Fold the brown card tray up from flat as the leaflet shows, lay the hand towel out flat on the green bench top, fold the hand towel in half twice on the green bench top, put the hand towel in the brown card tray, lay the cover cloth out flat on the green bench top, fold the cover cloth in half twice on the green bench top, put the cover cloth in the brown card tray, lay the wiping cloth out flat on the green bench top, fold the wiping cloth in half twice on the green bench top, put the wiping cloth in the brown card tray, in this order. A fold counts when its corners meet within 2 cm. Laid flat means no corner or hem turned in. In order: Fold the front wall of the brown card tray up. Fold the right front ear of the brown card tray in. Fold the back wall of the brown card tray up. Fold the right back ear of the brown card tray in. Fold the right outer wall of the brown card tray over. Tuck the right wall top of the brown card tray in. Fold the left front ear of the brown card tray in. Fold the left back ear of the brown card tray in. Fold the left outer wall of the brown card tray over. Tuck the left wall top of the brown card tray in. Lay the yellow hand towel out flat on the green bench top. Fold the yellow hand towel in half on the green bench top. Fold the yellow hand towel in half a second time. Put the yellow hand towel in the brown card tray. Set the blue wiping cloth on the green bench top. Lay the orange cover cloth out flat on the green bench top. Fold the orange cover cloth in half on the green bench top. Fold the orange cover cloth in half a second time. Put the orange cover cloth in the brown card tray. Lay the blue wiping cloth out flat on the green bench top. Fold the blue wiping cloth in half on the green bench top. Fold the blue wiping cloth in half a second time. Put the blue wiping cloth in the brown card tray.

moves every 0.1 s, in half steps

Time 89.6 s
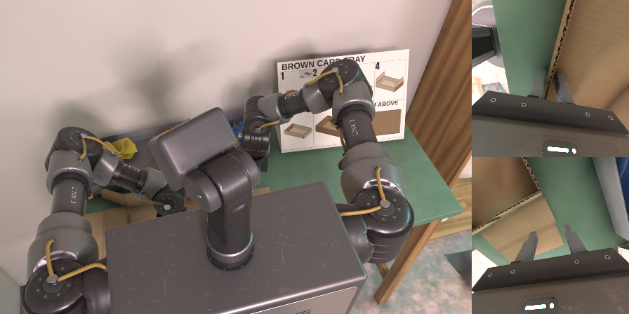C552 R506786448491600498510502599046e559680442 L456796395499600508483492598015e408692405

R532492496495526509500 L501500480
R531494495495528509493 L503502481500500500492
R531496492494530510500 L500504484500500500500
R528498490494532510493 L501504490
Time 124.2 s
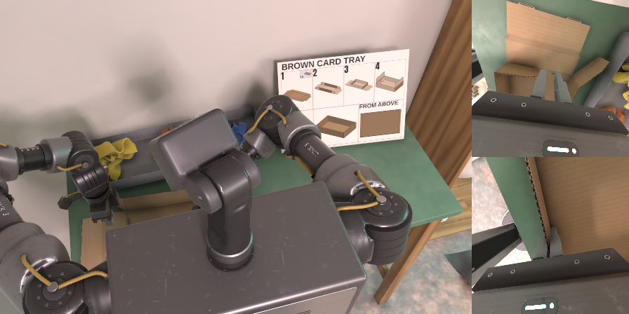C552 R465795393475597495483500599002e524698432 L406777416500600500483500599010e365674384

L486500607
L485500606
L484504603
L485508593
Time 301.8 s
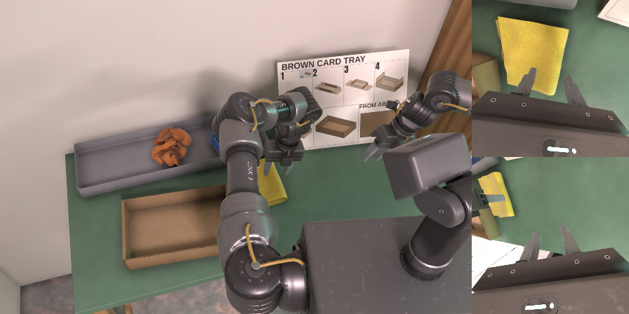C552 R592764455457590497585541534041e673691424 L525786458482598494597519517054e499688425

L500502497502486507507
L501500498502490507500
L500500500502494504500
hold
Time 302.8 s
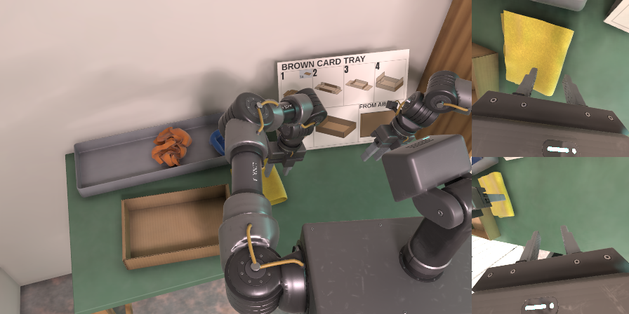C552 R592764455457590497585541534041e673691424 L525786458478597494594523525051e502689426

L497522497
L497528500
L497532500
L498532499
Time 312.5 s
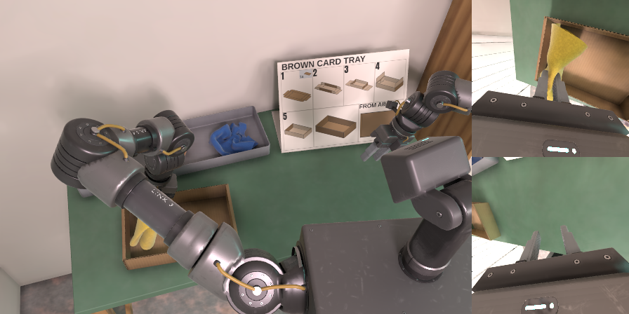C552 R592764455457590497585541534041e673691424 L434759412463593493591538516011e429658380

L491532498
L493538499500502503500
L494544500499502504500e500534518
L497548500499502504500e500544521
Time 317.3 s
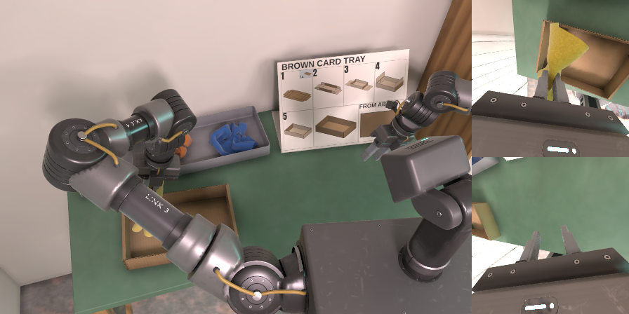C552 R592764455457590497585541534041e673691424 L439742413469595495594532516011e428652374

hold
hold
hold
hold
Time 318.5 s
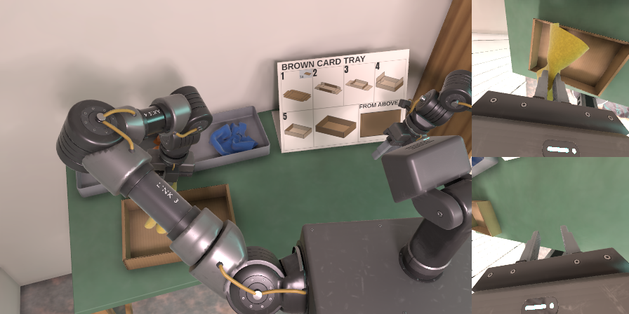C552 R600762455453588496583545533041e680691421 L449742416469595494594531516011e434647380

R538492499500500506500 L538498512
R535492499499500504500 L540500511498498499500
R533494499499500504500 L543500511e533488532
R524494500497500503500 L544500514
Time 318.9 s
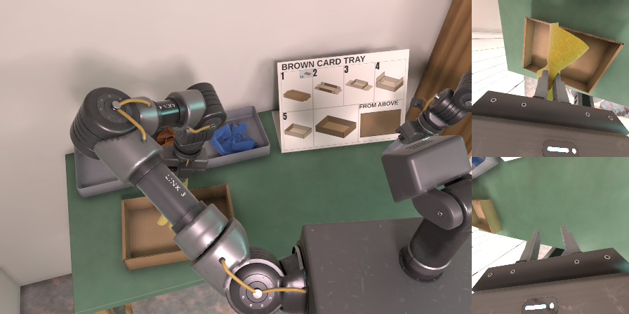C552 R607761455450587496581548533041e687691417 L457741418469595493593531517011e440645386

R518496500 L546500514
R508498499499500502500 L548500515500498497500
L551500518
L552500519500498500500
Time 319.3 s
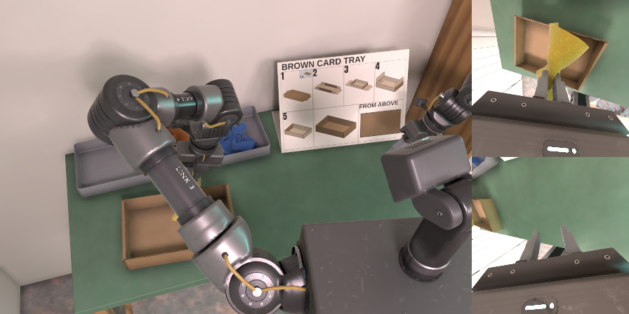C552 R609760454450586495581549532041e688691416 L465742421470595493594531517011e447644392

L554500520500498500500
L554500520500496500500
L557502520
L557502520501496498500e552496532
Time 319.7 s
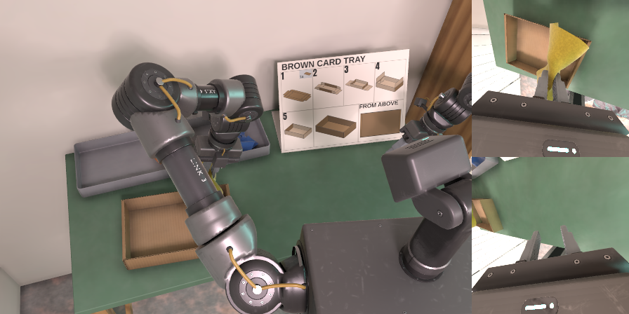C552 R609760454450586495581549532041e688691416 L478742426469595492593532519011e457644400

R500498500 L558502521
L563506523501496498500
L566512525501496498500
L563526528503494500500
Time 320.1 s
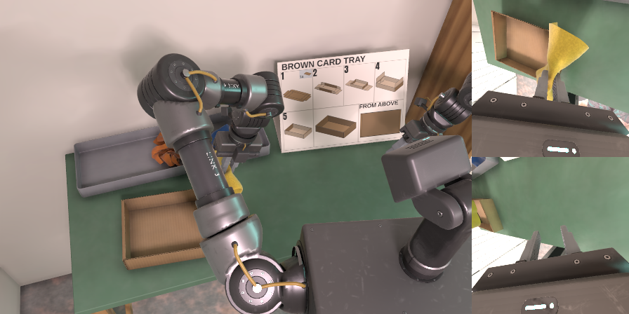C552 R609760454450586495581549532041e688691416 L491744431470595492592531522011e467644407

L559542530503494500500
L549556526
L537558519
L519540509
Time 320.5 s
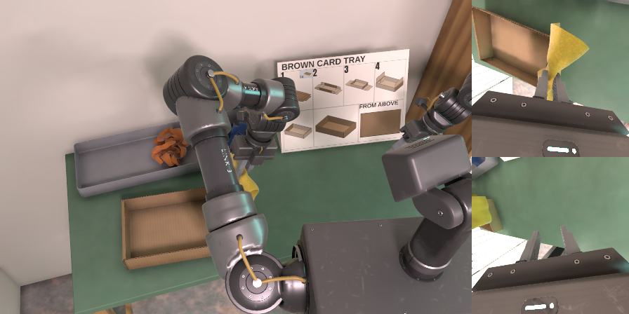C552 R609760455450586495581549532041e688691416 L500754435470595492592531524011e477652415

hold
hold
hold
hold
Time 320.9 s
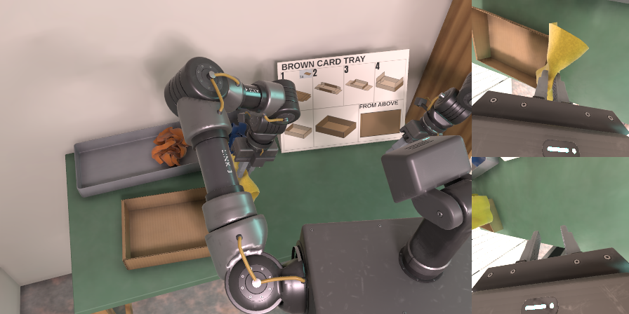C552 R609760454450586495581549532041e688691416 L500755435470595492592531524011e478654415

L502500501500498500500
L504510501
L511536502
L523558504e531540522
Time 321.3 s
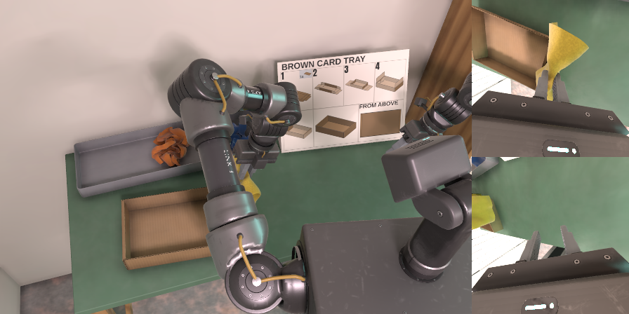C552 R609760454450586495581549532041e688691416 L501758436470595492592531525011e479656417

L537556509
L552542513500500503500
L562526517
L568524517499500504500
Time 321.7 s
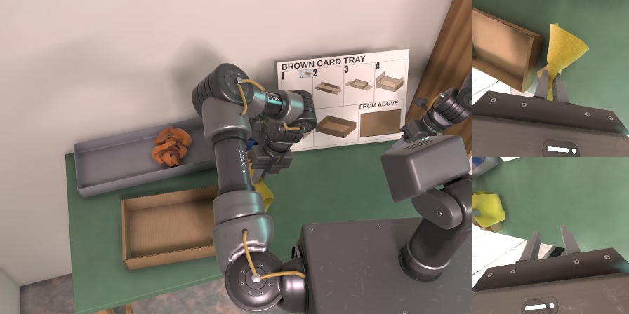C552 R609760455450586495581549532041e688691416 L510767438469595491591533524011e490663421

L565528517499500504500
L558534516500500506500
L549536514
L543536511500500503500
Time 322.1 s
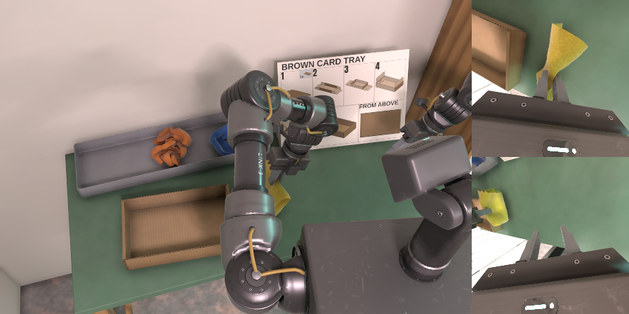C552 R609760455450586495581549532041e688691416 L523775442465593491590536524011e505671424

L540534511500500503500
L539534510500500503500
L537532509
L535530509
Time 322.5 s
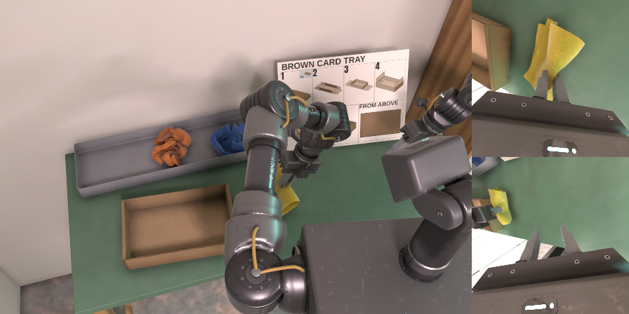C552 R609760455450586495581549532041e688691416 L531781444464593490590537524011e515678425

L532528506
L529526507
L529526504
L527522505
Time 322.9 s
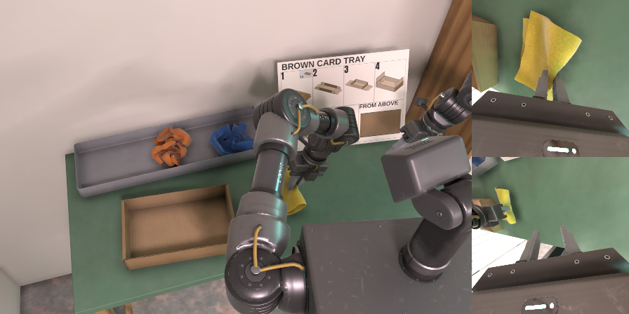C552 R609760455450586495581549532041e688691416 L537787445464593490590537524011e522684424

L526520507
L525518508
L523518507
L522518506
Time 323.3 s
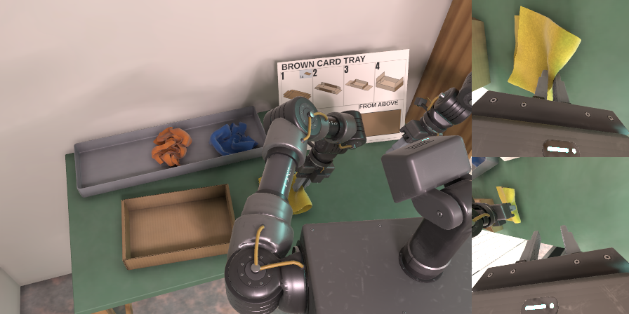C552 R609760455450586495581549532041e688691416 L542790446464593490590537524011e528688423

L519516506
L516514503
L510508501
hold
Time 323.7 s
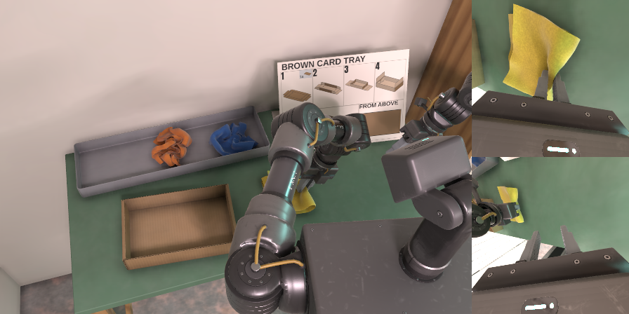C552 R609760455450586495581549532041e688691416 L545793447464593491590537524011e532692421

hold
hold
L500500500499498502500
L500498500499500502539
L500498500
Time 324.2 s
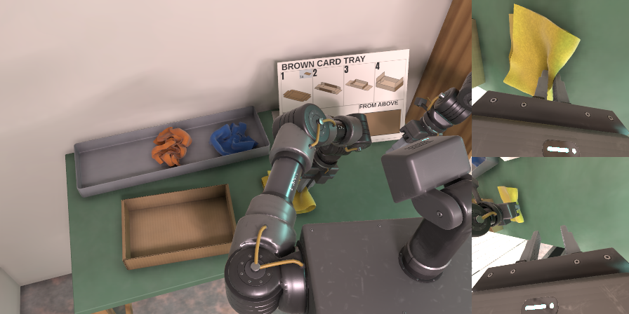C552 R609760455450586495581549532041e688691416 L545793447463593490590538524017e533692421

L500492500500500500540
L502482501500500497528
L506472502502500494517
L506466502502500491500
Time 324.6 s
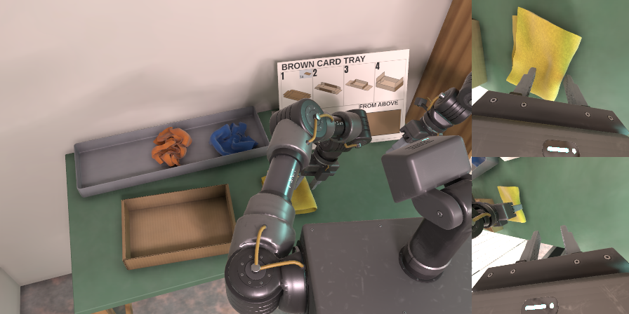C552 R609760455450586495581549532041e688691416 L545790447465593491590536524056e531689422

L504466501503500487500e464454508
L499468502504500483500
L490472502506498478500
L479476503507498474500
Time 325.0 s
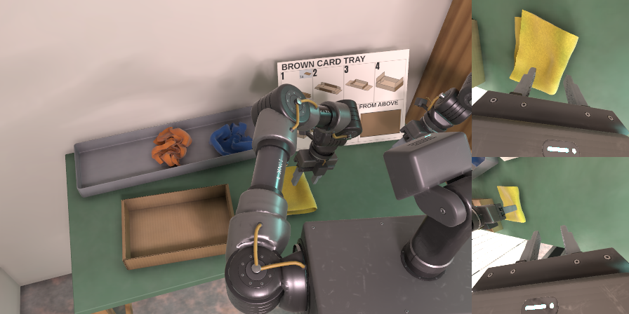C552 R609760454450586495581549532041e688690416 L545783448478597494594523525056e521680424

L467474508508500470496
L454474510509500463500
L443476511510500461492
L434480514511500460500
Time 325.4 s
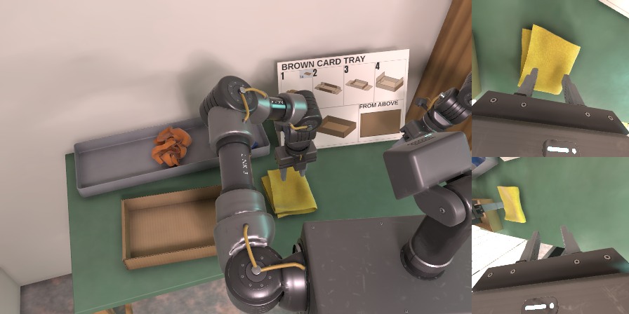C552 R609760455450586495581549532041e688690416 L536778450502600501597497526048e493675424

L433488513510500461496
L434492512507500464500
L440496508508500470496
L451498508507500474500
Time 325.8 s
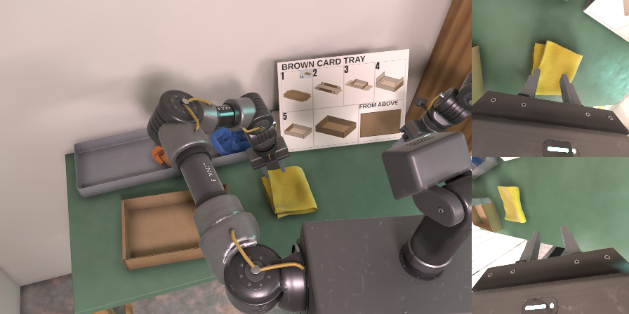C552 R609760455450586495581549532041e688690416 L523776452526596507593473525040e465677416

L462498507504500480500
L478500504502500489500
hold
hold
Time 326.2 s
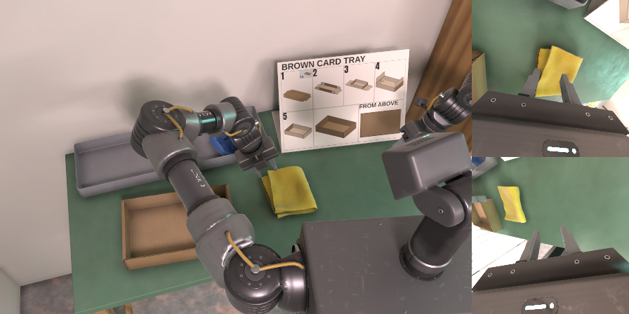C552 R609760454450586495581549532041e688690416 L519776453533594509591466524040e455679412

hold
L509498484504502495505
L513498466506506490500
L519502445509510484500
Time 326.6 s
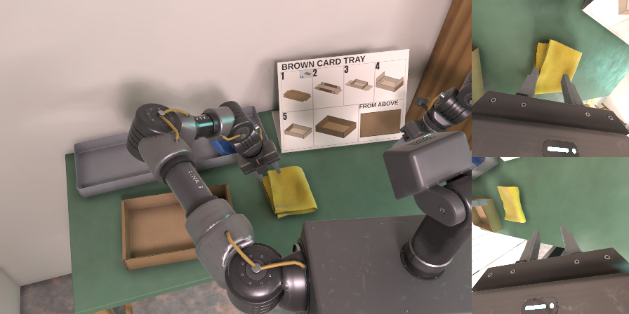C552 R609760455450586495581549532041e688690416 L521776449537592510590462521045e453680410

L525504432511514481503
L527502423513516479500
L529498424513514479500
L523498437511512481500
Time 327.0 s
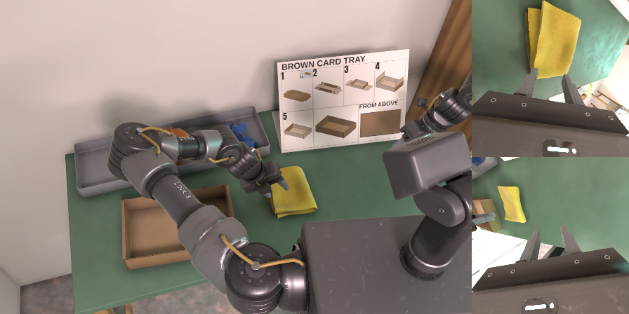C552 R609760455450586495581549532041e688690416 L526776434550585514585448508048e443686402

L515498455509508487500
L507498474505504491500
L504500490501502496505
hold
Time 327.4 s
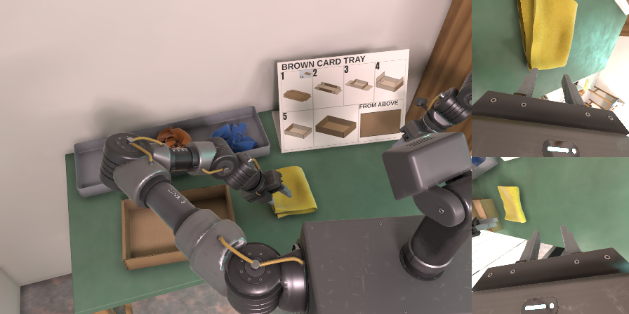C552 R609760454450586495581549532041e688690416 L528776430555582515582444504049e438689398

hold
L500500500500500500497
hold
hold
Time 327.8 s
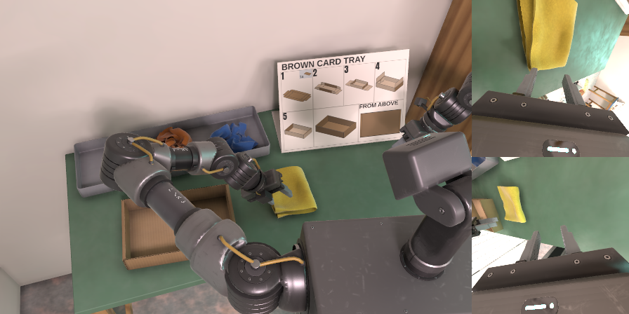C552 R609760454450586495581549532041e688690416 L528776430555582515582444504050e438690398

L499500504502504504500
L498502509503508505500
L499502510505512507500
L499504510505512507497
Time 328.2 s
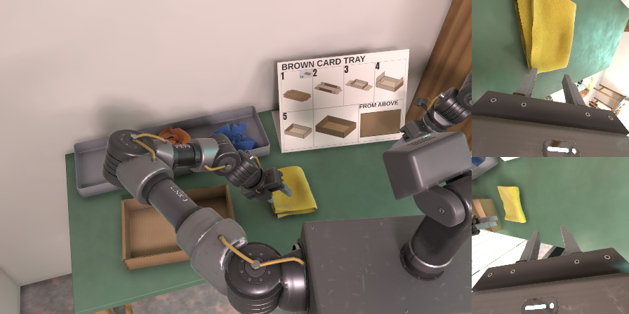C552 R609760455450586495581549532041e688690416 L527777431553583514584446499050e440689400

L498502511506512508507
L497502513506514508500
L498502514508516509500
L498504514508518509500
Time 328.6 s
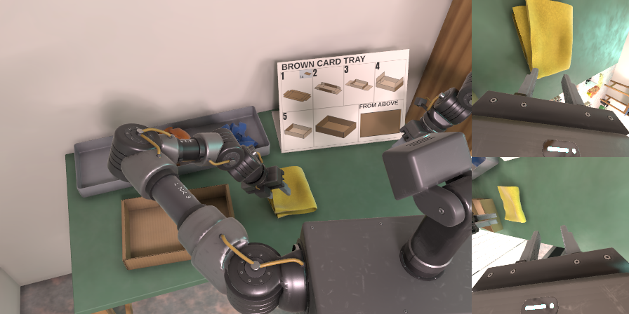C552 R609760454450586495581549532041e688690416 L527777434549586513587452487047e442687402

L497504516508518512500
L498504517508520512496
L499504520508524512500
L496506520509526514500
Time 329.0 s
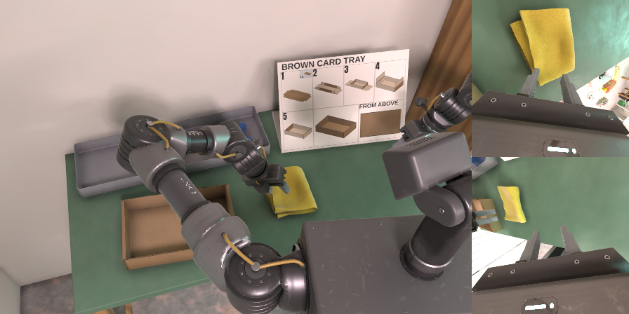C552 R609760454450586495581549532041e688690416 L526778438544589510587461470043e447685406

L494506522509528514500
L496506523508528515496
L496506526510530516500
L498504527510532516500e546476527
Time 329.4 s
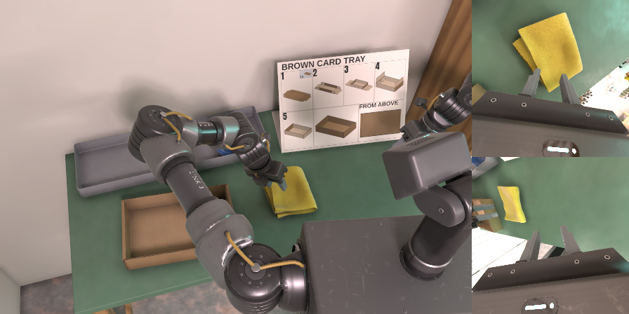C552 R609760455450586495581549532041e688690416 L526780442536593508582472451039e454682411

L498506527507534517500
L496504529507534517495
L495506527507536517500
L495506527505536515500
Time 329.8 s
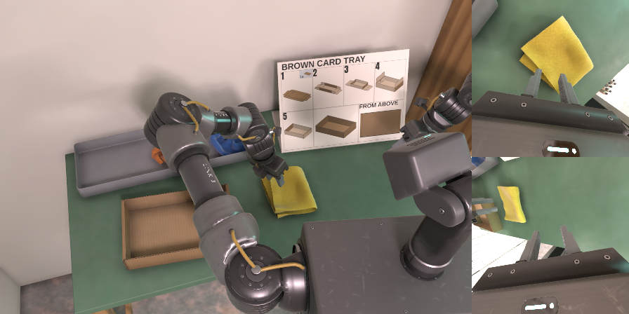C552 R609760455450586495581549532041e688690416 L525781448527596504570484430034e463678416

L496508526505534515500e544498520
L498506527504534514496
L497506524504534514500e539504516
L497504524502534513500e538508514
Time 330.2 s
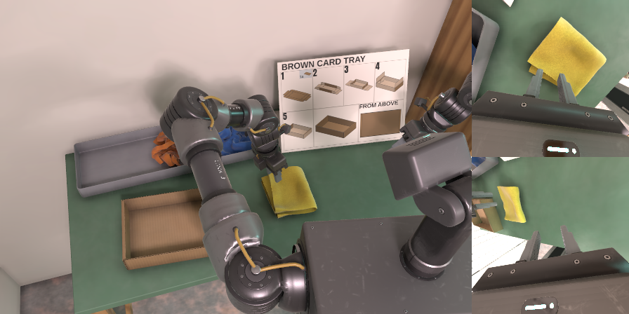C552 R609760455450586495581549532041e688690416 L524782453518598501552492415030e471677419

L497506521502530513500
L496504520501528511497e535506512
L496506517501528511500
L500506518499526510500e533510510
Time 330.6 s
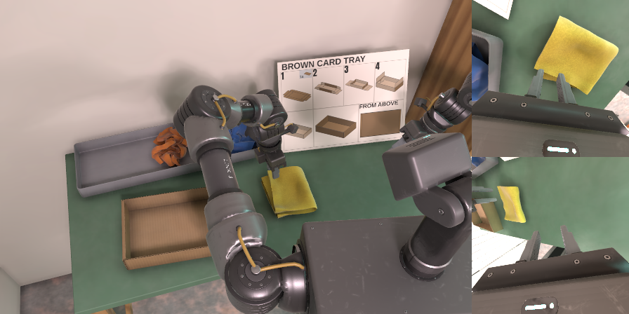C552 R609760454450586495581549532041e688690416 L523783457510599499534495406027e478679422

L500504518499524510500
L500504516499520507500e527510508
L498502514499518507500
L497504513498516506497
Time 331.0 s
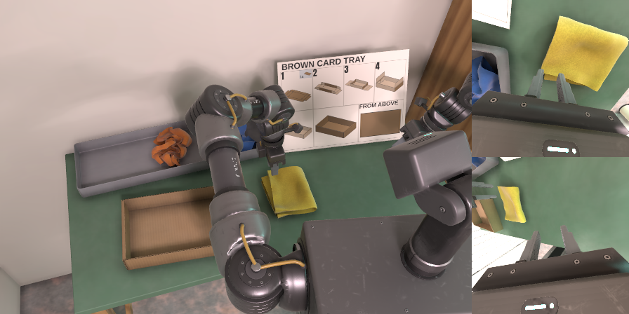C552 R609760455450586495581549532041e688690416 L523784461505600497521496402027e485680423

L498504511499516504500
L498502511499516504506e515510505
L496502510499514504500
L496504507499512504500
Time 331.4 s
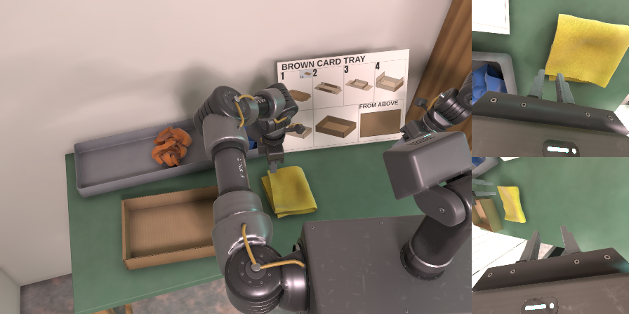C552 R609760455450586495581549532041e688690416 L523785463502600495511495401023e489682424

L498500506
hold
hold
hold
L500506500
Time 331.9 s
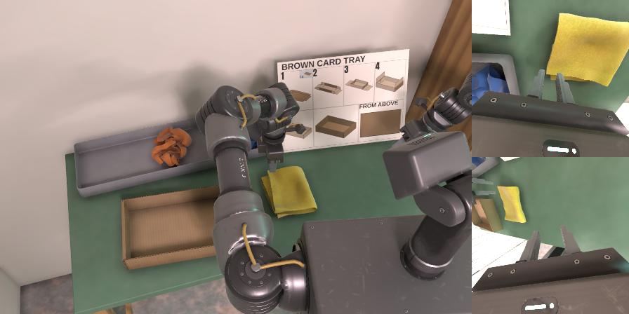C552 R609760455450586495581549532041e688690416 L523785464501600495509495401023e490682424

L500514500502500501500
L498522499503498503500
L498528499504496501500
L498530499506496500500e489528501
